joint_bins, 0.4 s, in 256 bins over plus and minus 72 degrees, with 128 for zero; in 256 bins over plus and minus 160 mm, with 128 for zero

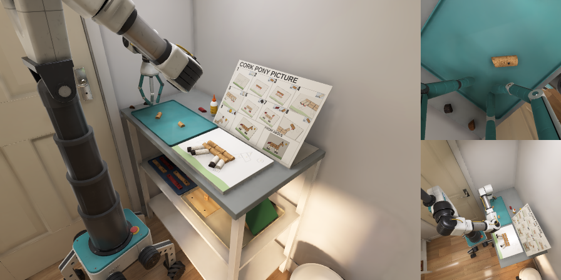R joints 44 11 -79 106 49 -96 -98, 393 123 60, -6 9 -99, -100 -7 5, 22, tips 0 -38 199, 6 3 200, -6 3 200. Torso joints 545. Base. Camera -180 -805 532, 61 57 -55, 68 -73 0

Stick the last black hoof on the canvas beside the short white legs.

135 109 121 100 133 138 101 31 128 128 128 128 128 128 128 128 128 128 128 128 128
